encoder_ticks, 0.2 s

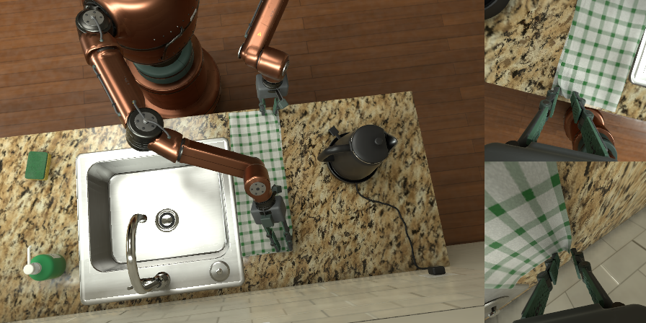R joints 95 48 -96 57 58 -51 -75, 966 -392 949, 69 -32 -65, 66 65 37, 30. L joints 113 37 -87 92 104 -72 32, 652 -55 953, 12 -12 -99, -71 -71 0, 30. Torso joints 286. Camera 852 -467 2238, -12 16 -98, 79 62 0
3127,2597,961,2701,2705,1470,1189,30,3338,2468,1054,3098,3234,1226,2415,30,286

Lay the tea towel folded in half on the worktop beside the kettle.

3142,2592,967,2682,2726,1462,1160,30,3346,2497,1059,3130,3243,1221,2429,30,286
